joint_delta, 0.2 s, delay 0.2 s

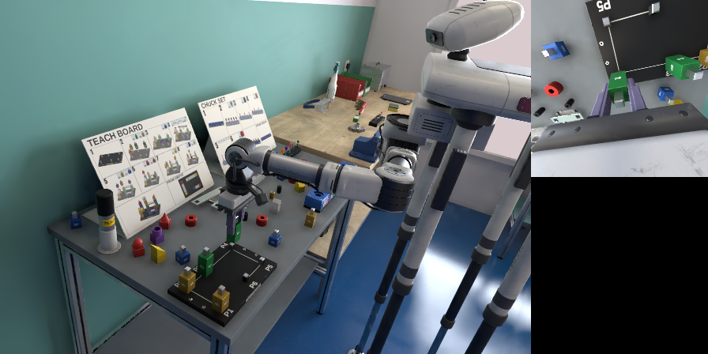R joints -94 97 90 94 83 90 8, 613 388 975, 0 0 -100, 15 99 0, 28. Torso joints 675. Base. Camera 304 1162 1579, 26 -85 -47, -93 -35 12

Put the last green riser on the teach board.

R500496504503505495498472 B500500500
